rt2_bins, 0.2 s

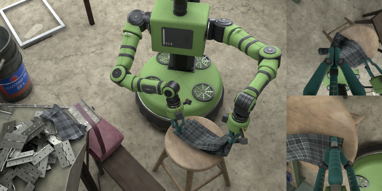R 507 77 467, 36 23 -91, 5 -97 -22, 27. L 587 317 598, 18 -5 -98, 68 -71 17, 4. Camera 1305 186 1872, -56 -19 -81, -23 97 -7

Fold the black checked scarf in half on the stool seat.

0 122 131 128 128 128 128 189 128 128 128 128 128 128 255
